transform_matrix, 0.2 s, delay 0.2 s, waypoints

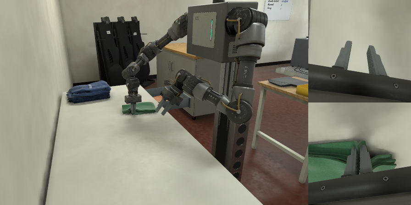R 446 -362 824, 4 0 -100, 100 6 4, 4. L 412 83 999, 58 -13 -81, -82 -7 -57, 32. Base. Camera 787 1028 1446, -32 -88 -36, -94 35 -2
right matrix: -0.059 0.997 0.041 0.446 0.998 0.059 0.003 -0.362 0.000 0.041 -0.999 0.824; gripper: 0.004
left matrix: -0.022 -0.816 0.577 0.412 -0.989 -0.066 -0.131 0.083 0.145 -0.574 -0.806 0.999; gripper: 0.032
base: 0.000 0.000 0.000

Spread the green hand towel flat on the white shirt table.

right matrix: -0.220 0.923 0.314 0.459 0.975 0.207 0.076 -0.345 0.005 0.323 -0.946 0.896; gripper: 0.000
left matrix: -0.023 -0.813 0.582 0.411 -0.989 -0.066 -0.131 0.083 0.145 -0.579 -0.802 0.999
